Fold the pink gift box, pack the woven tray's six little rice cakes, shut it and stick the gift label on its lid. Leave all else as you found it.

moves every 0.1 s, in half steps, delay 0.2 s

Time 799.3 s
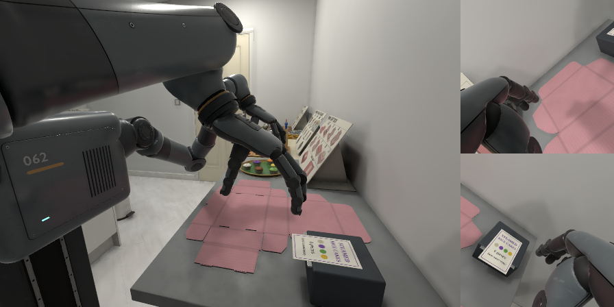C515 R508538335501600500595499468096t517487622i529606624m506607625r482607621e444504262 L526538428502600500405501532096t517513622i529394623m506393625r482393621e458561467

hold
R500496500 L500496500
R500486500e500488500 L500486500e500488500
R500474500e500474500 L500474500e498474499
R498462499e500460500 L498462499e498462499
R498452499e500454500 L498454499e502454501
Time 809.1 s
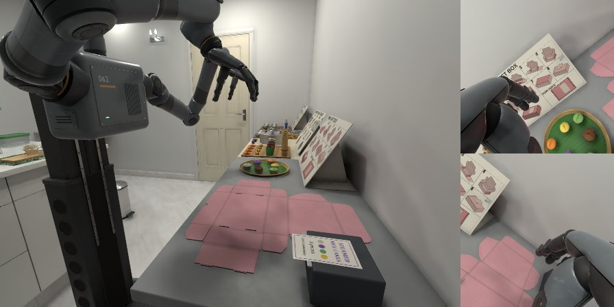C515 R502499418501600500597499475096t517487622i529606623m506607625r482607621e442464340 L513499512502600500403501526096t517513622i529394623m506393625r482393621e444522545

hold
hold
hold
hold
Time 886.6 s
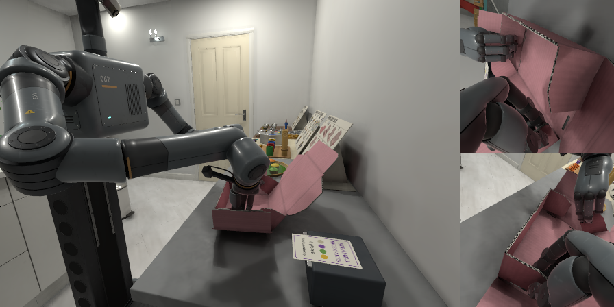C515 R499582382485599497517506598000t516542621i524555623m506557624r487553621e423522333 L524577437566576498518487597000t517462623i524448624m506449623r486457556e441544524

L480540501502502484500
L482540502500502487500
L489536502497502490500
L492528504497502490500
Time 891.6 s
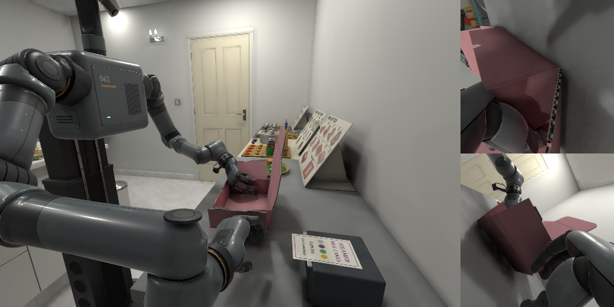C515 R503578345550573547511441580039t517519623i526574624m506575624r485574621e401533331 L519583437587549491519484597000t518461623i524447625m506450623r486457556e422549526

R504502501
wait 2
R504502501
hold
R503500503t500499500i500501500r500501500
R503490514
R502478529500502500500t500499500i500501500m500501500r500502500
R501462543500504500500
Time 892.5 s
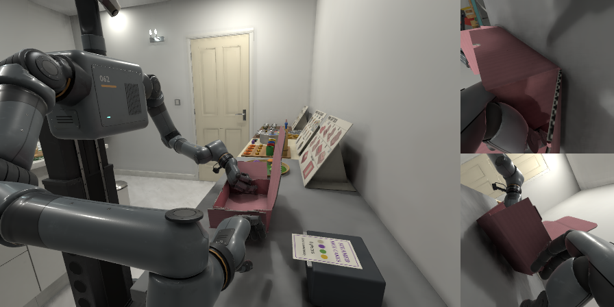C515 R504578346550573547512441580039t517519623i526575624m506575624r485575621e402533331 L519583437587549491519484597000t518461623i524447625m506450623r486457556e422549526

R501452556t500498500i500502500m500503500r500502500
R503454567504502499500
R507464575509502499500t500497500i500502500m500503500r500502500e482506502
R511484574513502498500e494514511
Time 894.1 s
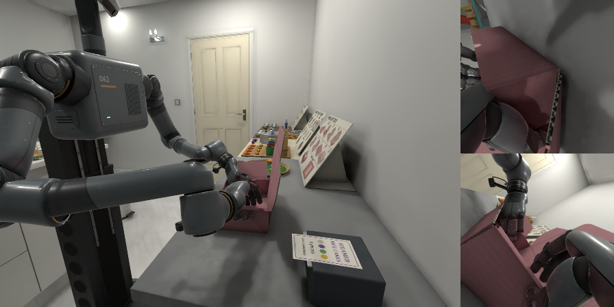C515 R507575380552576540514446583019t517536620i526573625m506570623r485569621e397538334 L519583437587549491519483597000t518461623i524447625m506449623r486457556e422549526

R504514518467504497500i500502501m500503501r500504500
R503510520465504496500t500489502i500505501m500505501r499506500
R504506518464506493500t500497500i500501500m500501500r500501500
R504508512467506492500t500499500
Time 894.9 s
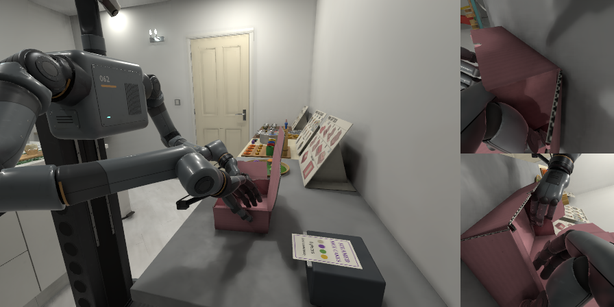C515 R508577384560580501517486597039t517520624i526577625m506574625r485574621e397532329 L519583437587549491519483597000t518461623i524447625m506449623r486457556e422549526

R498516495482502485500m500498499r500498500
R498518493485500484500t501504500i500496500
R496518492486500484500i500496500m500498500r500498500
R499518491488502487500t500504499
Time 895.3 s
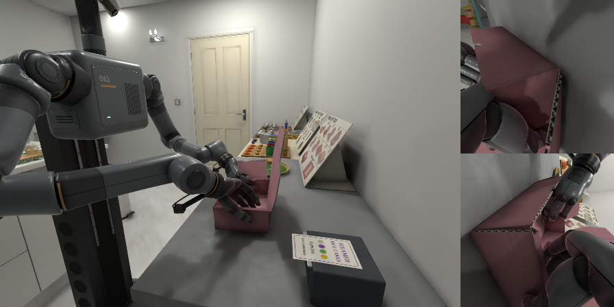C515 R507579383569571489517498598032t517525623i526574625m506573624r485570621e393535331 L519583437587549492519483597000t518461623i524447625m506449623r486457556e422549526

R499516491487502489500t500504499i500497499
R499514491490500492500t500506499i500495499m500497500r500498500
R500512494498500495500t500505499
R501510492512500496500t500505499i499494499m500497499r500498500
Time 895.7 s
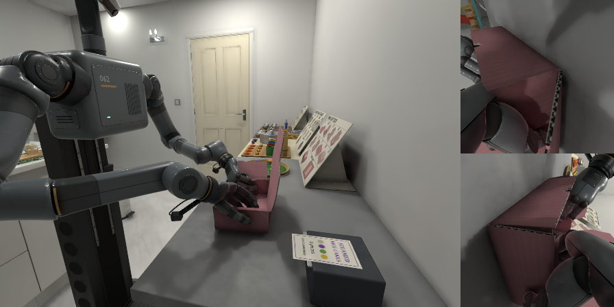C515 R507581381576563483518505598026t517529622i526573624m506571624r486568621e388539333 L519583437587549492519483597000t518461623i524447625m506449623r486457556e422549526

R503508492527500497500t501506499i499493499m500497499
R503508491533500497500t501507499i499492499r500499500
R503504491531500496500t502508499i499491499m500498500r500499500
R503504492520502499500t502508498i499490498m500497500r500498500
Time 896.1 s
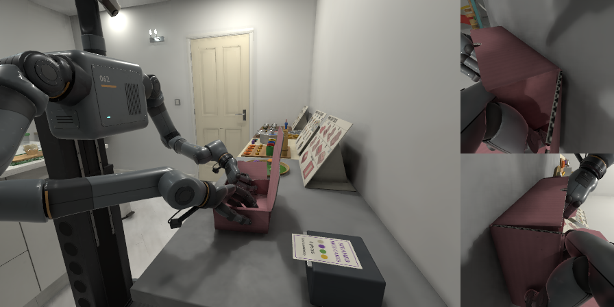C515 R507581381578561492517491598021t516532622i526572624m506567623r486566621e387537331 L519583437587549492519483597000t518461623i524447625m506449623r486457556e422549526

Rt503510497i499489498m500495499r500498500
Rt503510497i499488497m500493498r500498500
R505502498500500500500t503511497i499488497m500493498r500497499
Rt503512496m500493498r500496499
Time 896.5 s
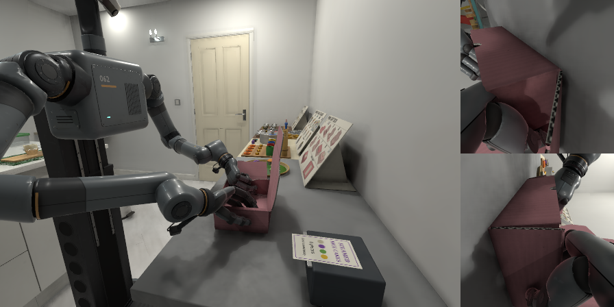C515 R507582381579561498518479596017t516535622i526569625m506567624r486565621e388531327 L518583437587549491519483597000t518461623i524447625m506449623r486457556e422549526

Rt503514495i499489497
Rt504515495i499488497m500493498
R503502497
Rt504516494m500492497
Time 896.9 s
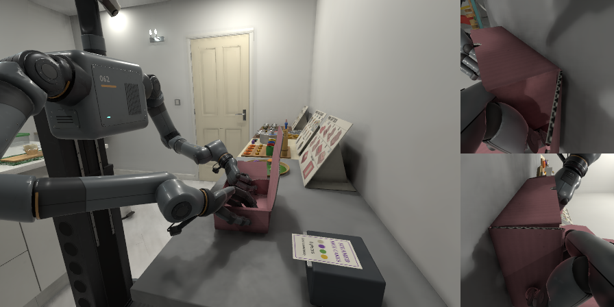C515 R507582381580561499517479596015t516535622i525567624m506566624r486564621e388531327 L518583437587549492519483597000t518461623i524447625m506449623r486457556e422549526

Rt504518493i499487496r500496499
R505502498
R504502499496500501500t505519493i499486496m500491497
R506502500490500503500t505520493
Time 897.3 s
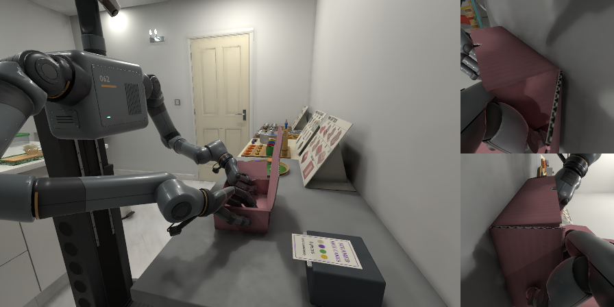C515 R507582381580561499517479596013t516536621i525566624m506565624r486564621e388531326 L518583437587549492519483597000t518461623i524447625m506449623r486457556e422549526

R506502500489500502500t505521492i499485496m500490497r500495499
R506504500489502502500t505522491i499485495
R504504501489502502500t505524490i499483495m500490496
R504504501489500502500
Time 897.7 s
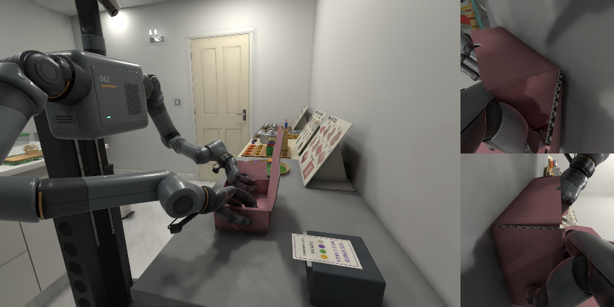C515 R507582381579561495517486598012t517537622i525566624m506564624r486562621e388533328 L518583437587549492519483597000t518461623i524447625m506449623r486457556e422549526

R504506501489500502500t505526488i499483494m500490496r500496499
R504506501489502502500
Rt505527487i499482493m500490496r500496499
Rt505528486i499481493m500490496
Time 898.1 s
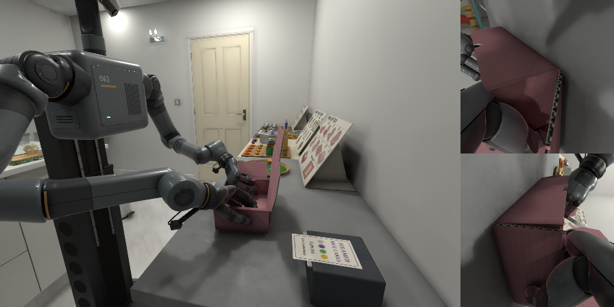C515 R507582381578561489517495598011t517537622i525565624m506563624r486560621e387536331 L518583437587549492519483597000t518461623i524447625m506449623r486457556e422549526

Rt505529486
hold
hold
R504506501496500501500
R504506501491500501500
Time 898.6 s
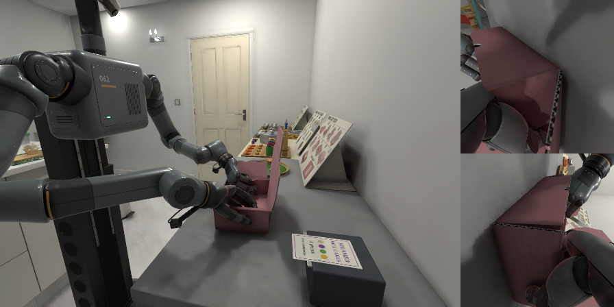C515 R507582381578561488518497598010t517537622i525564624m506562624r486560621e387537332 L518583437587549492519483597000t518461623i524447625m506449623r486457556e422549526

R504508501490500503500
R504508501490500503500
R504508501490500503500
R504508501490500503500
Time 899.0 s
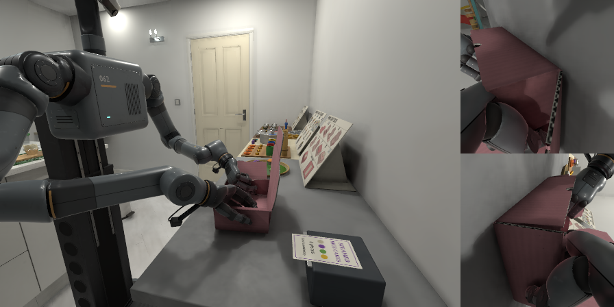C515 R507581381578561485518502598010t517537622i525564624m506562623r486559621e387538333 L518583437587549492519483597000t518461623i524447625m506449623r486457556e422549526

hold
hold
R502512501501500498500
R502516501504500495500
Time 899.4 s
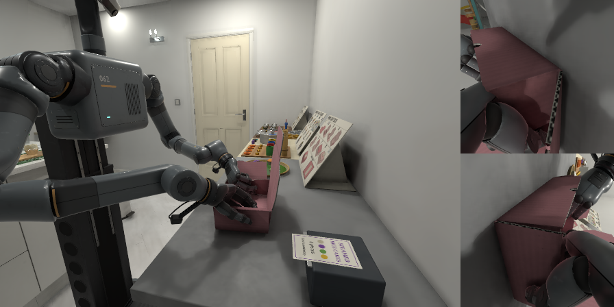C515 R507581381578561482517506598010t518537622i525564624m506561623r486558620e387539334 L518583437587549492519483597000t518461623i524447625m506449623r486457556e422549526

R502518501508500496500t504528487i499483494r500499500
R503522499508500496500
R502528501504500495500
R502532501499502496500
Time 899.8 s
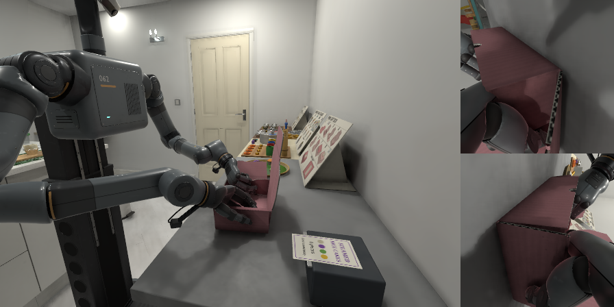C515 R507582381580558485517501598009t517537622i525564624m506561623r486558621e386539334 L518583437587549492519483597000t518461623i524447625m506449623r486457556e422549526

R502536501497502497500t504527488m500493498r500496499
R500540500
R501542498497500501500
R503542499t505526488i499485495m500493497r500498499
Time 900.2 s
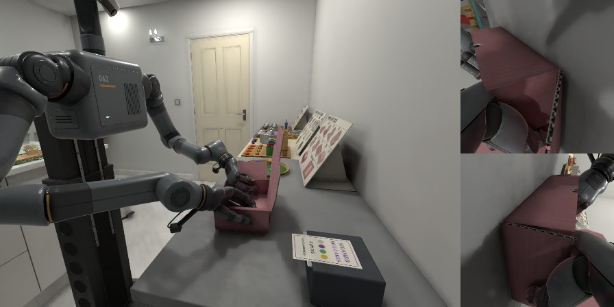C515 R507582381583554485518499598009t516536622i525563624m506561624r486559621e384540335 L518583437587549492519483597000t518461623i524447625m506449623r486457556e422549525

hold
R503542499498498499500
hold
R501542496r500497499
hold
Rt505529486i499484494m500493497
